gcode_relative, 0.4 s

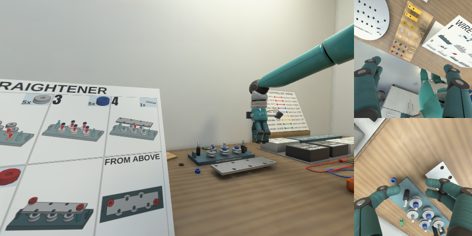R 325 -664 77, -1 0 -100, -49 87 1, 46, tips 0 -32 129, 12 31 131, -12 31 131. L 487 283 377, 0 0 -100, 0 -100 0, 126, tips 0 75 145, 12 -74 147, -12 -74 147. Base. Head -41 2. Camera 175 -60 200, 75 -66 -4, -66 -75 0

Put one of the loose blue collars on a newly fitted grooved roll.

T1 G91 G1 X11.8 Y-12.3 Z3.1 A-0.5 B-0.4 C-45.6 S46.1
